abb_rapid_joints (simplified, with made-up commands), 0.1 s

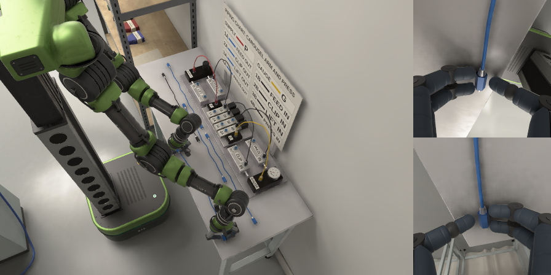R joints 52 22 63 -33 -104 -44, 331 -662 806, 4 -19 -98, 99 -12 6, 17, tips 0 -18 129, 12 16 130, -12 16 130. L joints -57 29 51 31 -103 73, 318 -207 804, 2 20 -98, -98 -19 -6, 16, tips 0 17 130, 12 -16 130, -12 -16 131. Torso joints 691. Base. Camera 113 -953 2105, 23 49 -84, 90 -43 0
T_ROB_R: MoveAbsJ [52.5,21.5,63.5,-32.7,-104.0,-44.2], v10, fine, tool0;
T_ROB_R: g_MoveTo 16.8;
T_ROB_R: Set_thumb [0.0,-17.6,129.5];
T_ROB_R: Set_index [11.5,16.4,130.2];
T_ROB_R: Set_middle [-11.5,16.4,130.4];
T_ROB_L: MoveAbsJ [-56.6,29.1,51.1,30.6,-102.6,72.6], v10, fine, tool0;
T_ROB_L: g_MoveTo 16.3;
T_ROB_L: Set_thumb [0.0,17.2,129.8];
T_ROB_L: Set_index [11.5,-16.3,130.5];
T_ROB_L: Set_middle [-11.5,-15.9,130.7];
Set_torso [691.0];
Set_base [0.0,0.0,0.0];

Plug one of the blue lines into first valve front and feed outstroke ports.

T_ROB_R: MoveAbsJ [52.5,21.7,62.9,-32.7,-103.7,-44.0], v30, fine, tool0;
T_ROB_R: g_MoveTo 17.3;
T_ROB_R: Set_thumb [0.0,-17.9,129.6];
T_ROB_R: Set_index [11.5,15.9,130.5];
T_ROB_R: Set_middle [-11.5,16.5,130.5];
T_ROB_L: MoveAbsJ [-56.6,29.2,50.7,30.6,-102.2,72.4], v20, fine, tool0;
T_ROB_L: g_MoveTo 16.6;
T_ROB_L: Set_thumb [0.0,17.5,130.0];
T_ROB_L: Set_index [11.5,-16.9,130.7];
T_ROB_L: Set_middle [-11.5,-16.1,130.8];
Set_base [0.0,0.2,0.0];
